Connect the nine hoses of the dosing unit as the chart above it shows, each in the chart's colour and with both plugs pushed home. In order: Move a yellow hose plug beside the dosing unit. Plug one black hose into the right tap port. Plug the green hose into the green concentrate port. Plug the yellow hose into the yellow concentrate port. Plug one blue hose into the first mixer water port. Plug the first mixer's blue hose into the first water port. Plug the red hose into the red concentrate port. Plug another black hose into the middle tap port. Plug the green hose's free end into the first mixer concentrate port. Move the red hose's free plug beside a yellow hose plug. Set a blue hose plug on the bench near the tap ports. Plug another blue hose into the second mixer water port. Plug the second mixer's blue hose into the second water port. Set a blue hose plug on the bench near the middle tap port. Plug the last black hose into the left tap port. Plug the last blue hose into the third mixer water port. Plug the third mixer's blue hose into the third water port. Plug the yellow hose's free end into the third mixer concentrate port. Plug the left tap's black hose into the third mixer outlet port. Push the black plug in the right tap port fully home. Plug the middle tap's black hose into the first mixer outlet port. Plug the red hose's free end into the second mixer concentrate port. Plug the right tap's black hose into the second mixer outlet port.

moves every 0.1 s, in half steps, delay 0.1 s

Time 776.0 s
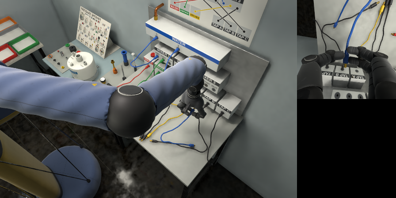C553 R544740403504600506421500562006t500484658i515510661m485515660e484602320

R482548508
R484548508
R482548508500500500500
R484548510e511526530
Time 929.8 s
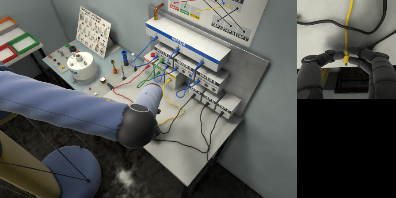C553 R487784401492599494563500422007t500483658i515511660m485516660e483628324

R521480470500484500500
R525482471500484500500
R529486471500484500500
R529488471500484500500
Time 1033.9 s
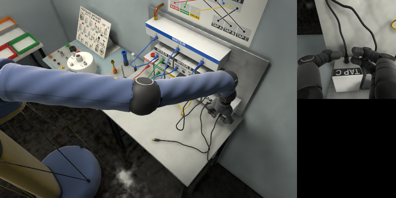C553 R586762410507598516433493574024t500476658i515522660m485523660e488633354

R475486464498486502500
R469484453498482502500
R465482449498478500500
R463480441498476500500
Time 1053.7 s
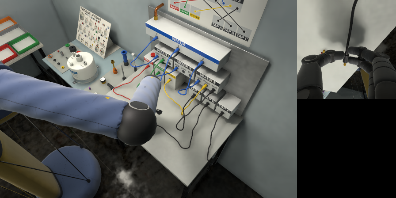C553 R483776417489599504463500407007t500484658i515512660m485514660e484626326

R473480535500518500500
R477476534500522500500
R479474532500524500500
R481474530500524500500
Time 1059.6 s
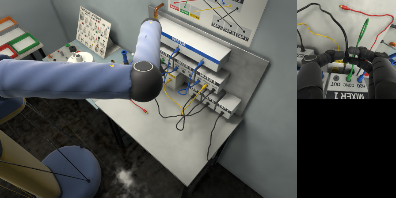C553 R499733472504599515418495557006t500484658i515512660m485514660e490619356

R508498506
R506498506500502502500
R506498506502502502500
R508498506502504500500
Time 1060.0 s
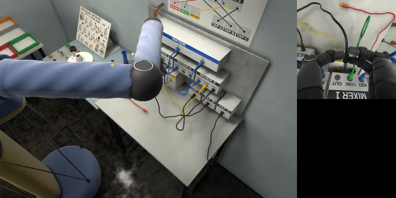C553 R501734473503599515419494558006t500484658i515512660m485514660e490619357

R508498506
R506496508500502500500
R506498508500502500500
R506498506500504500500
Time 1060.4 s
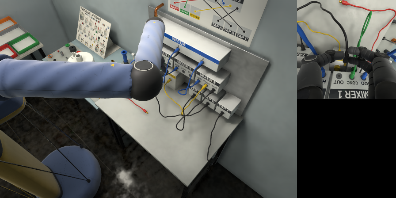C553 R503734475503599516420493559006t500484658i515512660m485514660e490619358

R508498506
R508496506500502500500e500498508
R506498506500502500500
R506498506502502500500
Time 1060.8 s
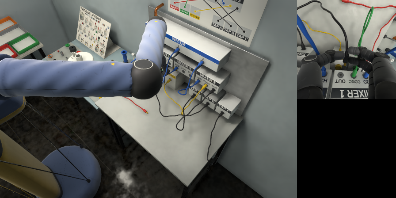C553 R505734476503599516421493561006t500484658i515512660m485514660e490619359

R504498506502502500500
R506498506500502500500
R506498506500502500500
R506500508500502500500
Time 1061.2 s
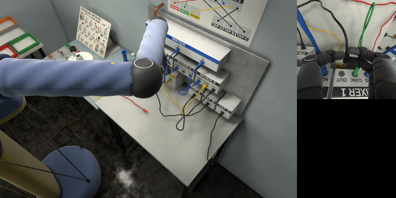C553 R507734477503599516422493562006t500484658i515512660m485514660e490619361

R506500508500502500500
R506498508
R506498508500502500500
R506498508
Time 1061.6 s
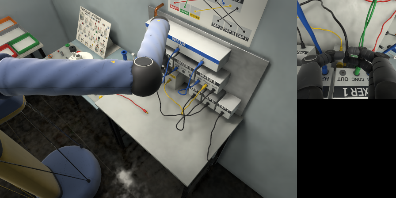C553 R509735479503599516423492563006t500484658i515512660m485514660e490620362

R506498508
R504498508
R504498508
R504498508
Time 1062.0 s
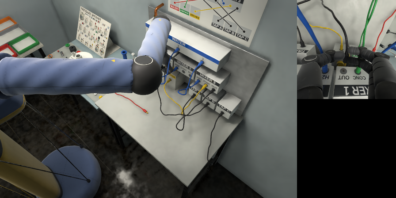C553 R511735480503599516423492564006t500484658i515512660m485514660e490620364

R504498508
R504498508
R504496508
R502496504
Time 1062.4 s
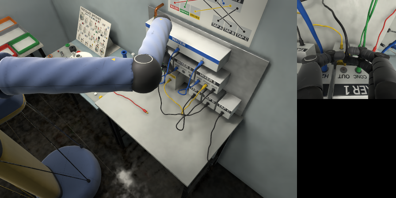C553 R512736482504599516423492564006t500484658i515512660m485514660e490621366

hold
R496496500500500502500
hold
hold
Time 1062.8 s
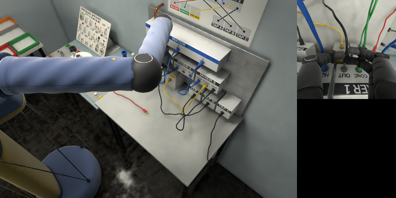C553 R513736482503599516423492564006t500484658i515512660m485514660e490621367

hold
R500496502
R504496504500500502500
R506496508
R506496510500500504500
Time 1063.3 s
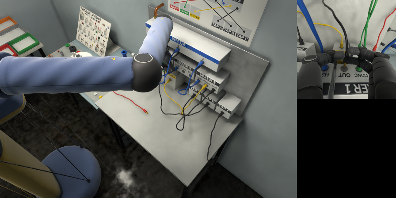C553 R513735483503599516424492564006t500484658i515512660m485514660e490621367

R504496510
R504496508
R500496504500500502500
hold
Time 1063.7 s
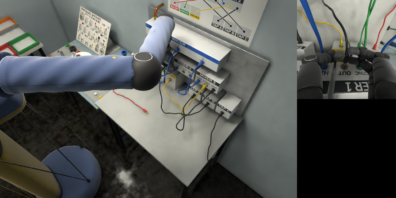C553 R515736485502599517424490564006t500484658i515512660m485514660e489621369

hold
hold
hold
hold
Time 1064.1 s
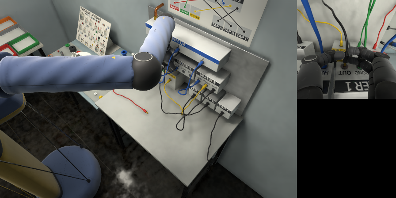C553 R515736485501599517424490564006t500484658i515512660m485514660e489621369

R498496500
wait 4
R498496500
R500496502
R500498502
R500498502
R502498504
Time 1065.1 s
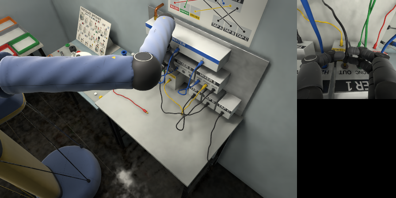C553 R515736485502598517424490564006t500484658i515512660m485514660e489621369

R502498506
R502498506
R502498506e498496516
R498498500500500500500
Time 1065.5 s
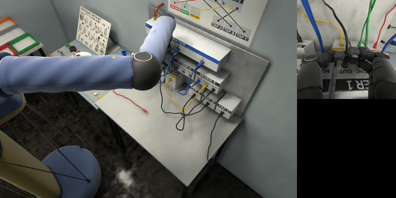C553 R516735486502598518424490564006t500484658i515512660m485514660e489621369

R496500500498500502500
R496500498
hold
hold
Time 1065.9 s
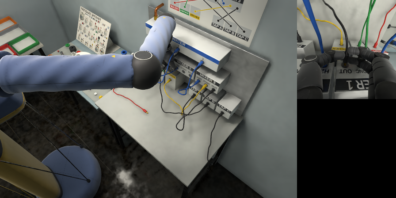C553 R516736486502598518424490565006t500484658i515512660m485514660e489620370

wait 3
R498500502
R498498502
R498498502500500500500
hold
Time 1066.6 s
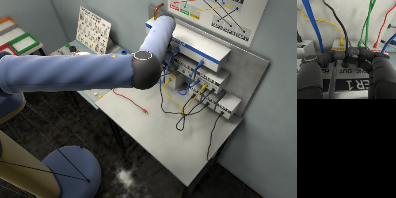C553 R516736486502598518424490565006t500484658i515512660m485514660e489621370

R500496502
R500496504500502500500
hold
R498496502
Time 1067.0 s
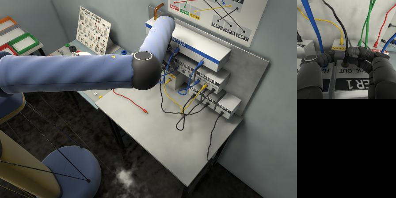C553 R516736486503598518425490565006t500484658i515512660m485514660e489621369

hold
hold
R500496504
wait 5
R498496502502500502500
R500496502
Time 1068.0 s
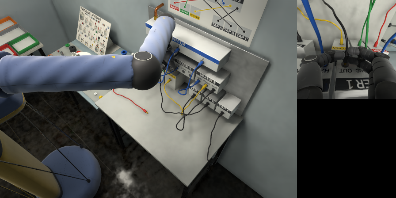C553 R517735486503598519425490565006t500484658i515512660m485514660e489621369

R500494502502502502500
R500494504504502502500
R500494504
R500492502504500502500
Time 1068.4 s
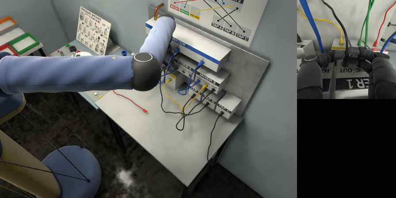C553 R517735486502598520425489566006t500484658i515512660m485514660e489621368

hold
R500494504
hold
hold
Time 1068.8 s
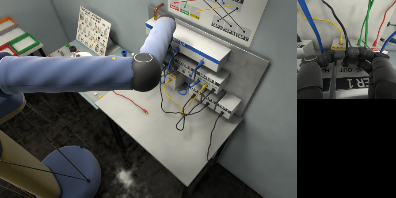C553 R517735487502598520425488566006t500484658i515512660m485514660e489621368

hold
hold
R502494504
hold
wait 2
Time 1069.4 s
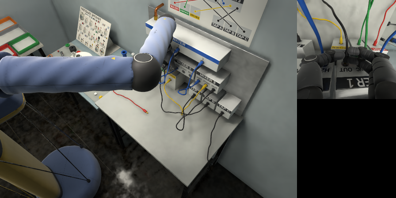C553 R517735487503598521426488566006t500484658i515512659m485514660e489621368

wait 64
R498496502
hold
hold
hold
hold
hold
hold
hold
hold
hold
R498496500502500500500
R498496500502500502500t500504498i500498499m500496498
Rt500499500i500503500m500501499
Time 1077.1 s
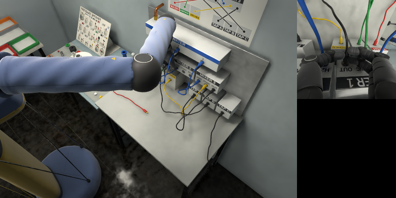C553 R517735487503598521426488566006t500484658i515511659m485514660e489621367

R496496500t500497501i500506501m500503500
Rm500503500
Rm500503500
R496496498504504502500t500498500m500501500
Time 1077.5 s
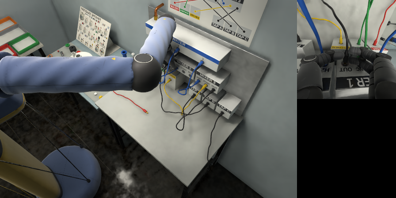C553 R517735487503598521426488566011t500482658i515516660m485516660e489621367

R494496496506508500500
R494498496508510500500
R492498496508510500500t500499501
R494498496506512498500
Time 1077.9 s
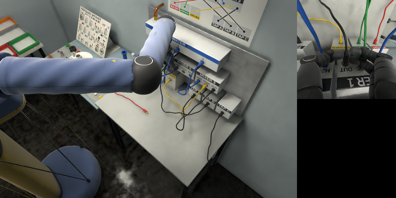C553 R516735487504597523429486569014t500481658i515517660m485518660e489622365

R494498500506510498500
R494498502506506500500
hold
hold
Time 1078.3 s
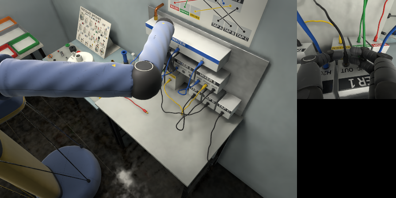C553 R516735486506596526433484573015t500480659i515517660m485517660e489624362

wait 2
Rt500501500
R496498500t500501499
R496500500
R498502500
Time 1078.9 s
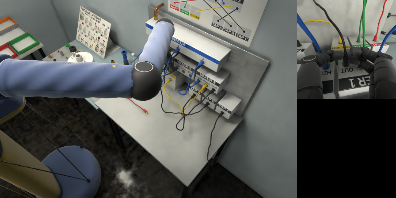C553 R516735486506596527434484573014t500481659i515517660m485517660e489624361

R498504500
hold
R498502502
hold
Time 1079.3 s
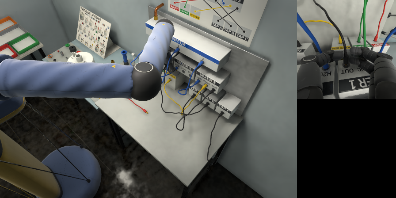C553 R516736486506596526434484573014t500481658i515517660m485517660e489624361

R498496500500500500500t500500501
hold
hold
hold
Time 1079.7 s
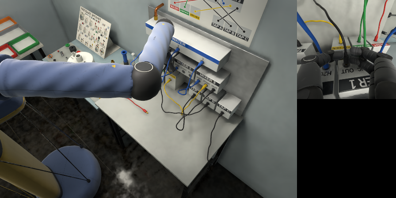C553 R516736486507596526434485573013t500482658i515517660m485517660e489624361

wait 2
Ri500496500m500497500
Ri500495500m500495500
Ri500495500m500495500
Ri500494500m500500499
Ri500494500
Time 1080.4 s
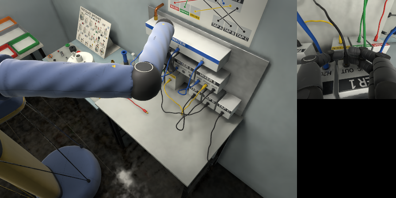C553 R516736486507596526434485573010t500481659i515513660m485515661e489624361

Ri500494500
Ri500494500
Ri500494499
Rt500505498i500496497m500497499
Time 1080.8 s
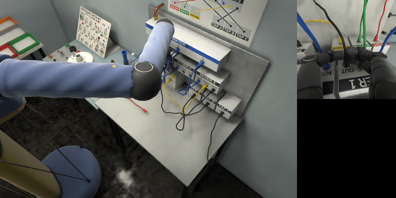C553 R516736486507596526434485573008t500481659i515508661m485516660e489624361

Rt500510495i500494495m500493497
Rt500514493i500491493m500490496
hold
hold
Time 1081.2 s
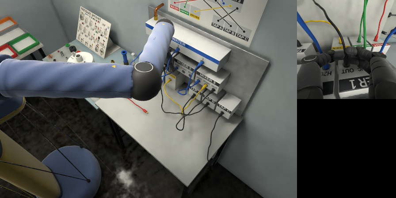C553 R516736486507596526434484573005t500484658i515506660m485515659e489624361

R496498502i500490494
Rm500490495
hold
hold
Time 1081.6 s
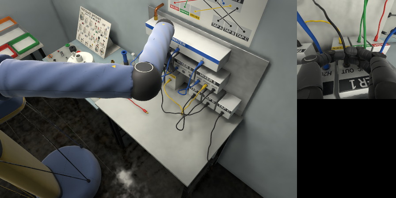C553 R516736486506596526434484573004t500484658i515506660m485515660e489624361

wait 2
R498496504500502500500
R500494504498502502500
R500494506498502502500
R500494506498502502500
hold
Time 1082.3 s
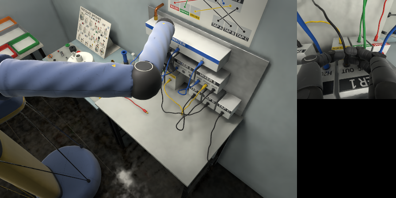C553 R516736486506597525435484574004t500484658i515506660m485515660e489624362

R500492504498502500500
hold
R500494506
hold
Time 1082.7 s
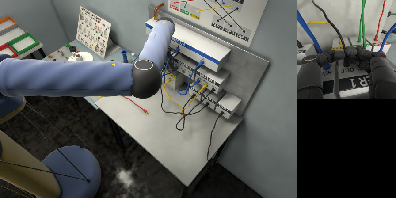C553 R516735486506597524436485575004t500484658i515506660m485515660e489624363

hold
hold
hold
hold
R502494506
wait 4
R502494508500500502500
R504494510
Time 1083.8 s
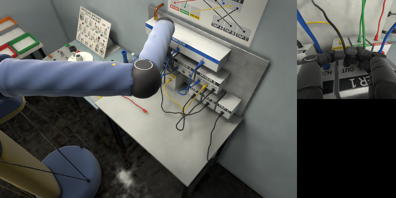C553 R517735487506597524436485575004t500484658i515506660m485515660e489624364

R504494510500502500500
R504494510498502500500
hold
hold
